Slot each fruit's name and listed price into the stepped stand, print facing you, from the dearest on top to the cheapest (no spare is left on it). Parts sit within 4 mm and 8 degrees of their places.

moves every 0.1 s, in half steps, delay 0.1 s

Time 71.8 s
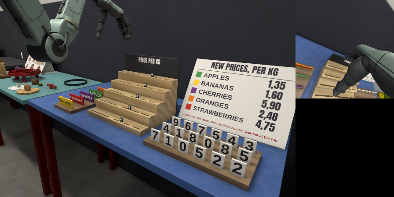C518 R459504489499600501582500558115t519487648i527625649m505626650r484626645e417514418

hold
Rm500498500
Ri497500500m500477498r500488501
Ri495500500m501448482r500451492
Ri493500499m502436455r502430465
Rm502453450r503440438
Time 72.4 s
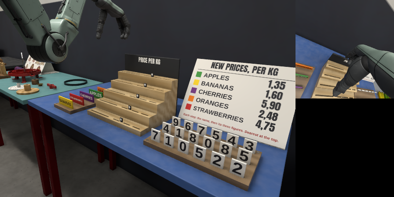C518 R459504489499600501582500558092t519487648i522623649m506573630r483576636e417514418

Rm502480464r504472445
hold
Rm500498492r500500491
Rm500500494
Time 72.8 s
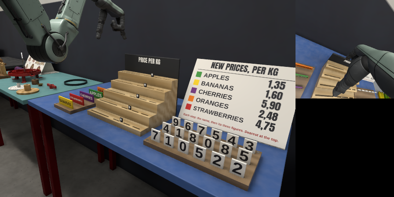C518 R459504489499600501582500558080t520487647i520621650m508553594r487548581e417514418

Rm500500496 B495500500
B484500500
B471500500
B466500499
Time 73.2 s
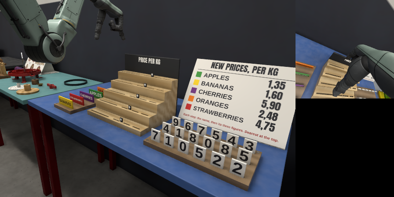C518 R455505486499600500582501558080t520487647i520621650m508553590r487548580e411514414

B469500499
B481500500
hold
hold
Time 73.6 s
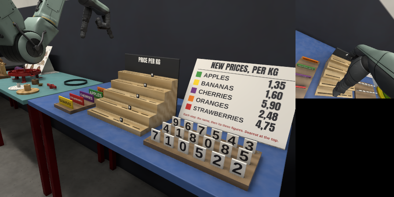C518 R445504479500600501582500558080t520487647i520621650m508553590r487548580e404514409

hold
hold
hold
hold
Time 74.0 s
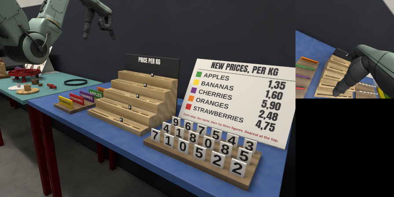C518 R446504480499600501582500558080t520487647i520621650m508553590r487548580e404514409

hold
hold
R497504517505498496500t500503501i500497500
R486504531508496491500t500507501i500494500
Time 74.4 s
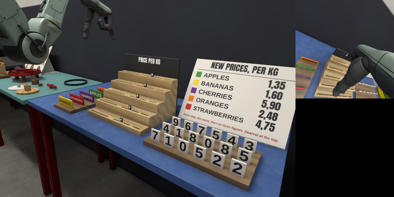C518 R447505482500600502581499558079t520487648i520619650m508553590r487548580e403515409

R474510547513494487500t500510501i500492500
R465516565518490483500t500511500i500494499
R454526568518488483500t500510500i500493499
R444532562517486484500t500510500i500492500
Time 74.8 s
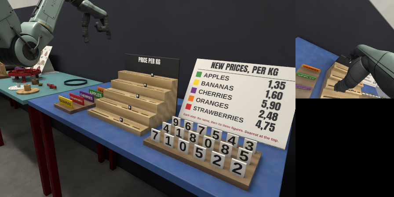C518 R441507493510599511577485562063t520499649i520610650m508553590r487548580e399516407

R430540549512488488500t500510500i500490500
R423544538507488492500t500511500i500489500
R426546525503490495500t500511500i500489500
R438542514501492498500t500511500i500489500
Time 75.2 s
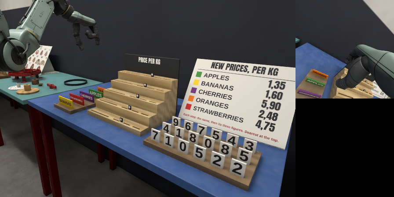C518 R424518504517597519569475568041t520513649i520596650m508553590r487548580e389520400

R457530509500494500500t500510500i500489500
R474520505t500509500i500489500
R487508502500498500500t500509500i501489500
Rt500510500i501489500
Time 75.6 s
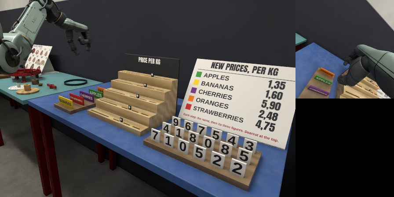C518 R417522505517597519567475570023t520525649i520582650m508552590r487548580e387521398

Rt500510500i500494500
R501500498t500510500i500495500
Rt500508498i501490497m500500499r500500498
Rt500499500i500498500m500500501r500500499
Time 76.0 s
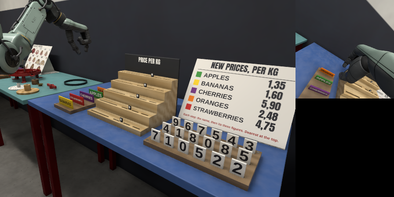C518 R417522505517597519567475570006t520537649i521573650m508552589r487548580e387521398

R500502500t500501500m500500501
R500510500t500505499i500497499m500500499e500510500
R500520500t502519495i503483494m500499496r500501497e499522502
R500530500t500501500i500502500m500500499r500500501e499532502
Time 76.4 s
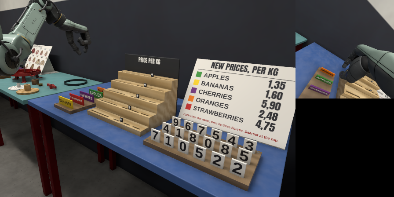C518 R417525505517597519567475570000t520543647i522566648m508552588r487548578e387523398

R500538500t499495502m500500501e500538500
R500546500e499542497
R500552500m500500501e500542496
R500546500e499540497
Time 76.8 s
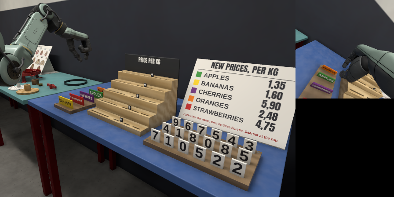C518 R417533505517597519567475570005t519539649i521574650m508552589r487548580e387530397

R500540500e500540500
R500538500e499540502
R500540500e500540500
R500538500e500540500
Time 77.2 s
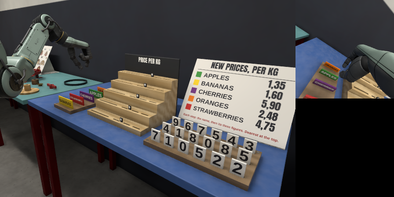C518 R417544505517597519567475570005t519539649i521574650m508552589r487548580e387541397

R500540500e500540500
R500540500e500540500
R500538500e500540500
R500538500e500540500
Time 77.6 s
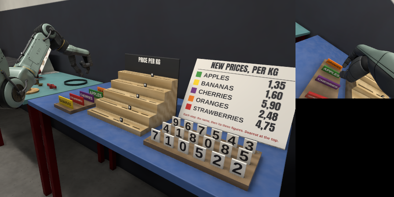C518 R417552505517597519567475570005t519539649i521574650m508552589r487548580e387548397

R500540500e500540500
R501540498e500540500
R501538498e499540502
R500538500e501540503
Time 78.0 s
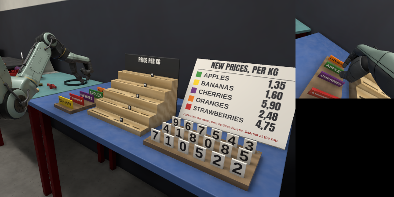C518 R417562505517597519567475570005t519539649i521574650m508552589r487548580e387559397

R500540500e499540502
R500542500e500540500
R500540500e500540500
R500534500e500538504
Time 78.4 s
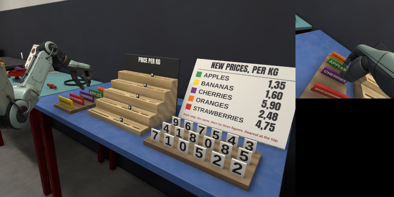C518 R417571505517597519567475570005t519539649i521574650m508552589r487548580e387569397

R500524500e500536507
R500514500e501522505
hold
hold
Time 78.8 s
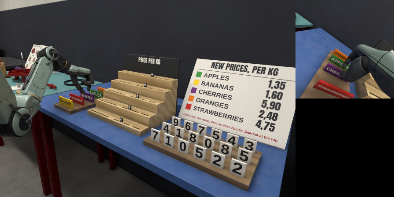C518 R417575505517597519567475570005t519539649i521574650m508552589r487548580e387574398

hold
hold
R500518500
R501532498
R499534497
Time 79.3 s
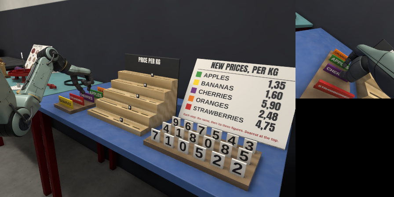C518 R417577505517597519567475570005t519539649i521574650m508552589r487548580e387574396

R499530497t500503500
R500520500t500506500i500497501
Rt500506500
R500502500t500506500i500495500
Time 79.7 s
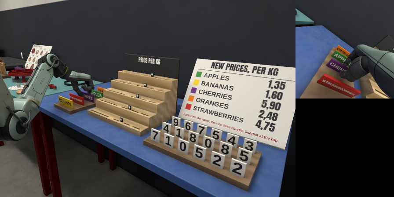C518 R417582505517597519567475570001t519542649i521573651m508552589r487548580e387575394

Rt500505500i501493500
R500500500t500505500i501494500
Rt500501499i500498499
Rt501505498i501495498m500500498r500500498
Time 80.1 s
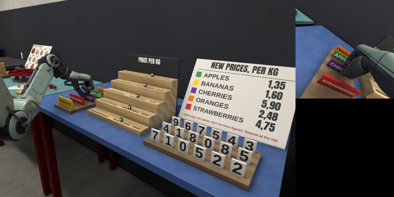C518 R417582505517597519567475570000t519546649i522568651m508552589r487548580e387575394

R500500500t501507497i501494497m500500496r500500496
R500488500t501508498i501493498
R499472497m500500496r500500496
R501454498m500500496r500500497
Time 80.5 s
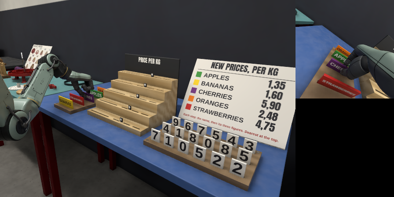C518 R417581505517597519567475570000t519547649i522568650m508552586r487548576e387574395

R503438502m500500496r500500497
R516424500m500500496r500500497
R533414499
R549414497498500499500m500500497r500501497
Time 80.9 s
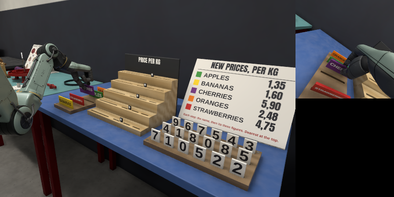C518 R419566505517597519567474570000t519547649i522568650m508553581r487548572e389571404

R561422492
R570432489497502501500
R577438486m500501499r499502499
R580442488498502499500
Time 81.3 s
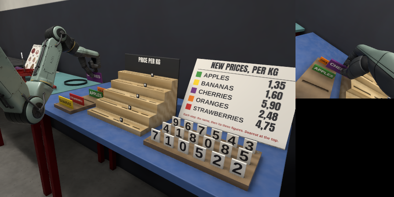C518 R434549503517597518567475570000t519547649i522568650m508553579r487549570e397565414

R582446489
R584452488497500498500
R588458486
R589462484498502499500
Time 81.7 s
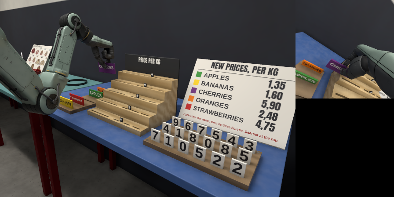C518 R452538500518597516567476570000t519547649i522568650m508554578r486551569e409559421

R588466486
R584476488499502497500
R576488490
R554506493498500499500
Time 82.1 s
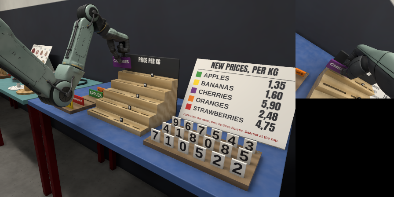C518 R472532497519597515568476570000t519547649i522568650m508554578r486551569e420554422

R530520497
R512520500
R502514501
hold
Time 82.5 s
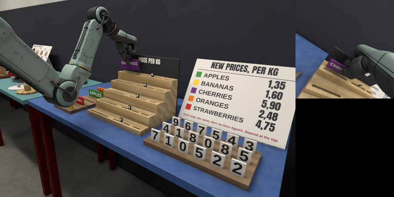C518 R478535497518597514568477570000t519547649i522568650m508554578r486551569e421555420

hold
hold
R502508501498494496500
R502514501493490496500
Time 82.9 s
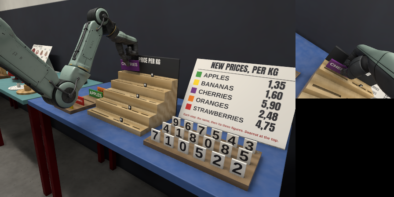C518 R478536497519597514567477570000t519547649i522568650m508554578r486551569e421555420

R499512502497498498500
R499508502500508500500
R499506502500510500500
R499506502500508500500
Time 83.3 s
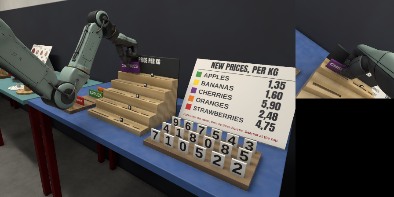C518 R478538497521597512567477570000t519547649i522568650m508554578r486551569e420556420

R499506502501502503500
R500506500502496504500
R502508497503496507500
R503512495504498509500
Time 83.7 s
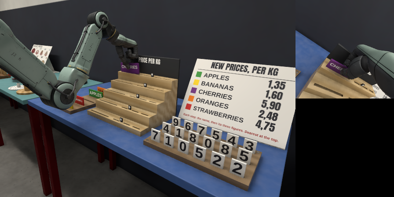C518 R478540497518597512568478570000t519547649i522568650m508554578r486551569e420556419

R507512497504500509500
R505508499503500507500
R503504499
hold
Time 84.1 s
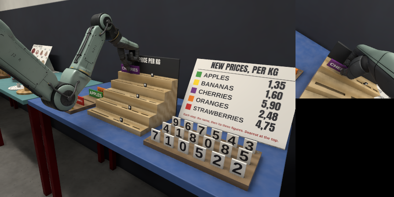C518 R478542497513598515569481570000t519547649i522568650m508554578r486551569e421557417

hold
Rt501503499i501497499
R500502500503500499500t501500500i500499500
R500502500505500496500t500499500i500501500
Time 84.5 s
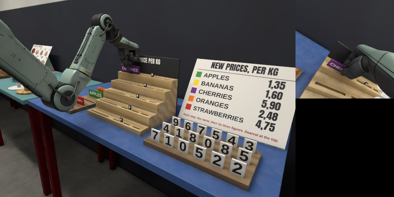C518 R478542497513598515569480570000t519547649i522568651m508554578r486551569e421557417

R499502497506500494500
R498504496505500496500t500499500i500501500
R499500497504500498500t500499500i500501500
R500482500t500494500i499505500m500500501
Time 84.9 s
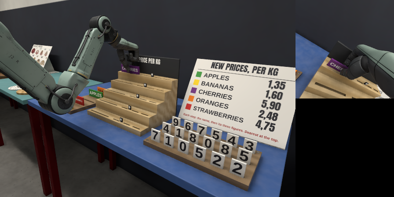C518 R478542496516597519568475569000t519545649i522569651m508554578r486551569e420559414

R501466498t500493499i499507499m500499506r500498505
R510460487t500494500i499504500m500500505r501498507
R523464470t500497500i500501500m500501505r501498508
R546478448m500501504r500499505
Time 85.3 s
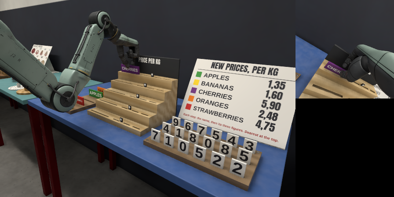C518 R480536494516597519568475569006t519539649i521575650m508553583r486549575e424556416

R563494431m500500503r500500503
R568506422m500500503r500500502
R565512420
R564518424m500500502
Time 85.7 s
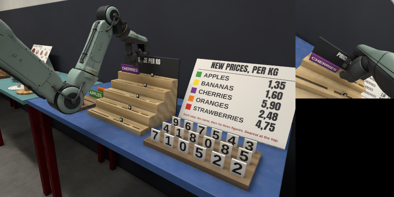C518 R493535479516597520568475569007t519538649i521574650m508554587r487549579e432557407

R566524430
R566528430498500499500m500499501
R565530427m500499501
R563530423
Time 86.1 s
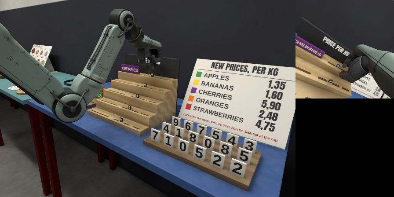C518 R508540463517597519568475569006t519538649i521574650m508553589r487548580e437559396

R563530423
R562532425
R559534426
R559536426
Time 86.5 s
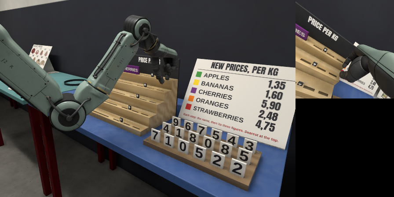C518 R522547446516597519568475569006t519538649i521574650m508553589r487548580e440561386

R561536427
R562536425
R564536424
R566538426499498497500
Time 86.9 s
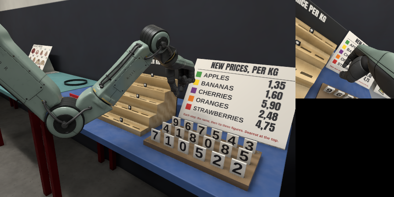C518 R536555429516597519568475569006t519538649i521574650m508553589r487548580e444560377

R565540427
R566544430
R565546432
R559548433
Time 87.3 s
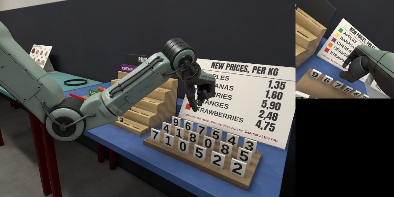C518 R551565413517597519567475570006t519538649i521574650m508553589r487548580e449557369

R553550436
R540552454
R526550473
R511542490
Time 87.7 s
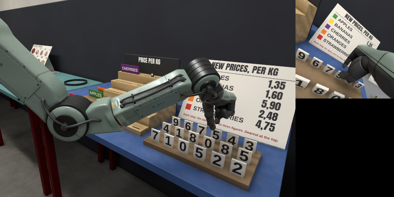C518 R561576401516597519567475570006t519538649i521574650m508553589r487548580e453554364

R503532499
R499518502
hold
hold
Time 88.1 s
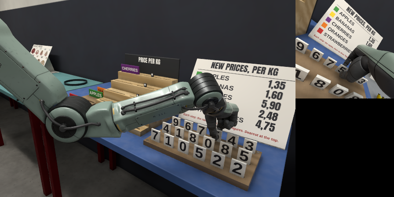C518 R562582400517597519567474570006t519538649i521574650m508553589r487548580e452555364

R499502502t500502500i500497500
Rt500506500i500494500
R499502502
Rt500505500i501494500
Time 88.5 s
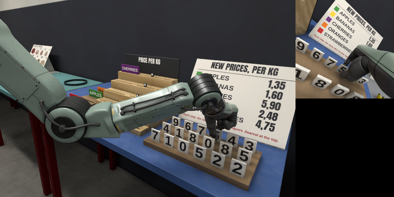C518 R562583401517597519567474570000t519542649i521569651m508553589r487548580e451555365

Rt500505500i501494500
Rt500505500i501494500
Rt500502499i500496499
R500498500t501504498i501494497m500500497r500500497
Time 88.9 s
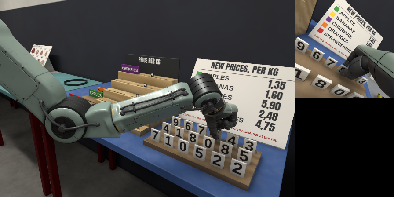C518 R562582401517597519567474570000t519544650i522565651m508553589r487548580e451555365

R500488500i501496498m500500496r500500496
R499474502
R499446502i500499499m500500496r500500497
R495426504
